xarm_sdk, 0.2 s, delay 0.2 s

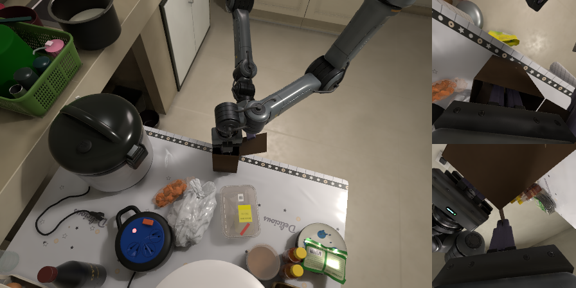R 426 233 170, 49 87 10, -40 32 -86, 0. L 504 201 99, 0 0 -100, -86 51 0, 9. Base. Camera 751 531 917, -25 -40 -88, -84 55 -1
right.set_servo_cartesian([426.1, 232.9, 170.2, -83.7, 30.1, -26.3])
right.set_gripper_position(0)
left.set_servo_cartesian([504.2, 200.6, 98.8, 179.8, 0.1, -120.9])
left.set_gripper_position(80)
base.move(0.0, 0.0, 0.0)

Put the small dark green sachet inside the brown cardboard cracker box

right.set_servo_cartesian([426.0, 232.8, 169.8, -83.8, 30.2, -26.3])
left.set_servo_cartesian([504.1, 200.7, 87.8, 180.1, -0.2, -121.4])
left.set_gripper_position(126)
